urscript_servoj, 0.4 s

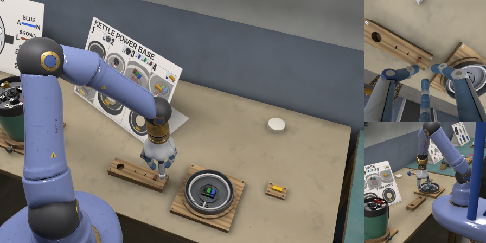R joints -39 33 -60 129 44 42 32, 401 -74 88, 0 -1 -100, 10 -100 1, 30, tips 0 -23 146, 20 11 146, -20 12 146. Torso joints 528. Base. Camera -231 -458 1117, 60 30 -74, 45 -89 1
servoj([-0.6748, 0.5782, -1.0426, 2.2475, 0.7757, 0.7327, 0.5597])
rq_move(201)
set_thumb([0.000, -0.023, 0.146])
set_index([0.020, 0.011, 0.146])
set_middle([-0.020, 0.012, 0.146])
set_torso([0.528])
set_base([0.000, 0.000, 0.0000])

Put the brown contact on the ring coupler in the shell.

servoj([-0.7140, 0.6055, -0.9908, 2.2850, 0.8507, 0.6828, 0.5676])
set_index([0.021, 0.012, 0.146])
set_middle([-0.020, 0.012, 0.147])
